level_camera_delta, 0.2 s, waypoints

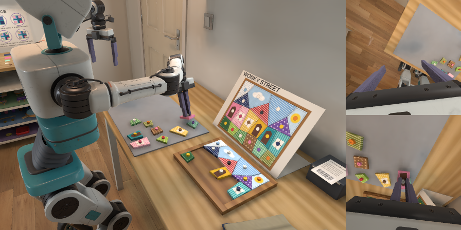R 69 608 1022, 20 94 -29, 81 1 59, 13. L -356 406 1211, 0 100 0, 92 0 -40, 128. Base. Camera 1451, 0 52 86, 100 0 0

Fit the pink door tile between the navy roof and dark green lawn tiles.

R503487483502478506487 L501500500499502500500 B500500500
